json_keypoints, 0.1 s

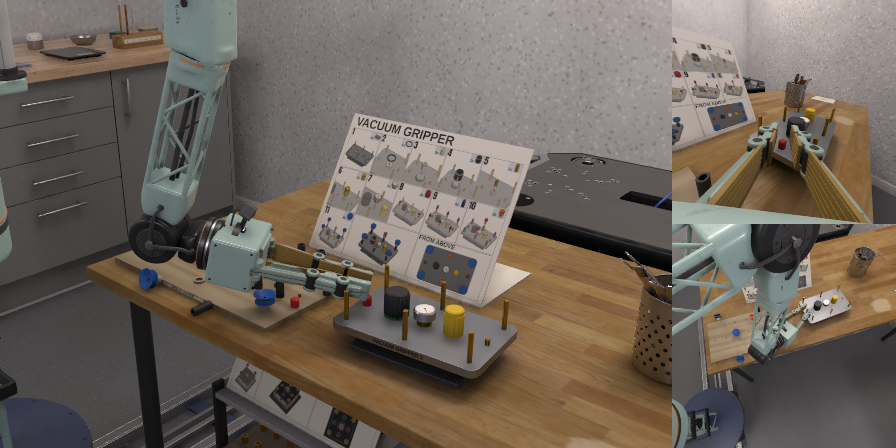R 811 354 90, 81 54 -22, 56 -83 -1, 24. Base. Camera 1532 -524 650, -61 70 -37, 75 66 0
{"arm": {"points": [713.9, 288.8, 116.7, 798.6, 372.5, 89.9, 823.1, 335.9, 89.4]}, "base": [0.0, 0.0, 0.000]}

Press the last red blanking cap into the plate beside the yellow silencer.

{"arm": {"points": [714.4, 289.2, 136.9, 799.0, 372.9, 110.2, 823.6, 336.3, 109.6]}, "base": [0.0, -0.1, 0.000]}
